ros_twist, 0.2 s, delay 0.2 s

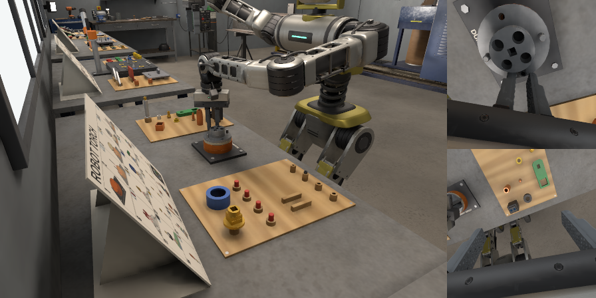R 368 -292 1141, 0 0 -100, -17 -99 0, 110. L 416 -44 852, 0 0 -100, 83 -55 0, 17. Base. Camera 814 836 1236, -40 -81 -44, -89 45 -2

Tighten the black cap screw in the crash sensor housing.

right_twist: {linear: {x: 0.000, y: 0.000, z: 0.000}, angular: {x: 0.00, y: 0.00, z: 0.00}}
right_gripper: {position: 0.110}
left_twist: {linear: {x: 0.013, y: 0.002, z: -0.002}, angular: {x: 0.00, y: 0.00, z: 2.20}}
left_gripper: {position: 0.014}
cmd_vel: {linear: {x: 0.000, y: 0.000}, angular: {z: 0.00}}
